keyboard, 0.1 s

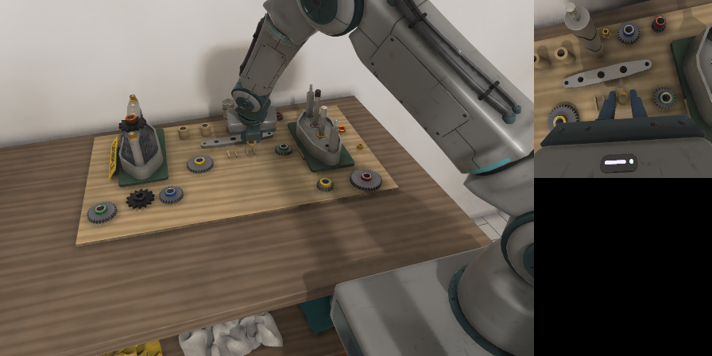R -45 560 825, -6 87 49, 99 0 12, 25. Base. Camera 613, 0 64 77, 100 1 0

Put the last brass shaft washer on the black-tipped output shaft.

> d9 r13 w4 e4 x25
